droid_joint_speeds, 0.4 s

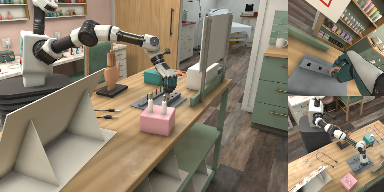R joints -35 130 47 -65 53 -124, 539 -666 82, 0 0 -100, 26 -97 0, 10, tips 15 34 124, 22 59 125, 4 59 125, -12 54 121, -28 55 109. Torso joints 203. Base. Camera -127 -1580 503, 46 80 -38, 87 -50 1

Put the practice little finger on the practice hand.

[0.35, 0.02, 0.25, -0.24, 0.18, 0.12, 1.00, 0.000, 0.000, 0.000, 0.000, 0.000, 0.000, 0.000, 0.000, 0.000, 0.000, 0.000, 0.000, 0.000, 0.000, 0.000, 0.000, 0.000, 0.000, 0.000]
